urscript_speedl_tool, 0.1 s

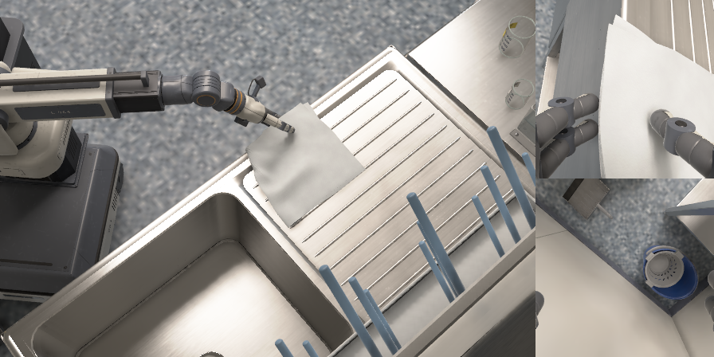R -846 1395 255, 0 100 0, 100 0 -9, 126, tips 0 -75 146, 12 74 147, -12 74 147. L 32 1514 833, 73 69 -1, 52 -56 -64, 40, tips 0 29 145, 12 -28 146, -12 -29 146. Camera 2418, 0 91 41, 100 0 0

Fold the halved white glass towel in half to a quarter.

speedl(in_tool([0.000, 0.000, 0.000, 0.00, 0.00, 0.00]), a=5) # right
rq_move(0) # right
set_thumb([0.000, 0.000, 0.000]) # right
set_index([0.000, 0.000, 0.000]) # right
set_middle([0.000, 0.000, 0.000]) # right
speedl(in_tool([0.046, 0.011, 0.033, 0.00, 0.00, 0.00]), a=5) # left
rq_move(173) # left
set_thumb([0.000, 0.000, 0.000]) # left
set_index([0.000, 0.000, 0.000]) # left
set_middle([0.000, 0.000, 0.000]) # left
